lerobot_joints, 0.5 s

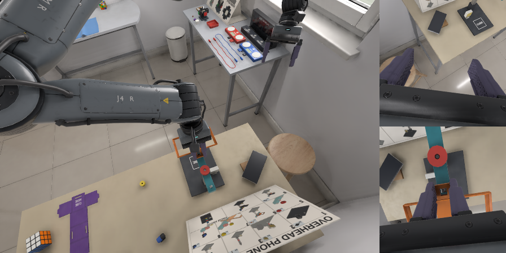R joints 56 79 -105 129 -47 -51 -13, 272 -382 254, 24 -20 -95, -66 -75 -1, 25. L joints 13 45 -34 118 -59 -15 -139, 374 82 334, 15 -71 -69, -98 -21 0, 94. Torso joints 657. Base. Camera 407 -561 818, -34 39 -86, 85 51 -10
{"right_j1.pos": 55.8, "right_j2.pos": 78.9, "right_j3.pos": -104.7, "right_j4.pos": 128.7, "right_j5.pos": -47.0, "right_j6.pos": -50.8, "right_j7.pos": -13.3, "right_grip.pos": 26, "left_j1.pos": 12.7, "left_j2.pos": 45.4, "left_j3.pos": -34.0, "left_j4.pos": 118.1, "left_j5.pos": -59.1, "left_j6.pos": -14.5, "left_j7.pos": -138.9, "left_grip.pos": 100, "t1.pos": 657.1, "forward.pos": 0.0, "left.pos": 0.0, "turn_left.pos": 0.0}

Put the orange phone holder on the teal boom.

{"right_j1.pos": 53.2, "right_j2.pos": 76.3, "right_j3.pos": -105.9, "right_j4.pos": 125.3, "right_j5.pos": -41.6, "right_j6.pos": -51.8, "right_j7.pos": -16.8, "right_grip.pos": 0, "left_j1.pos": 12.7, "left_j2.pos": 45.5, "left_j3.pos": -33.9, "left_j4.pos": 118.1, "left_j5.pos": -59.2, "left_j6.pos": -14.5, "left_j7.pos": -138.9, "left_grip.pos": 100, "t1.pos": 657.1, "forward.pos": -0.1, "left.pos": -0.2, "turn_left.pos": 0.0}
